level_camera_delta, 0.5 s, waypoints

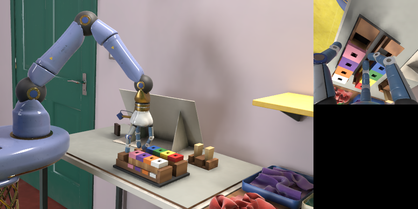R -42 463 1403, -1 100 0, 66 1 75, 49, tips 0 -71 147, 12 7 147, -12 7 147. Base. Camera 574, 1 20 98, 100 -6 0

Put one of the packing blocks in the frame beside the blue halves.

R458472556500484499499i500500500m500500500 B500500500
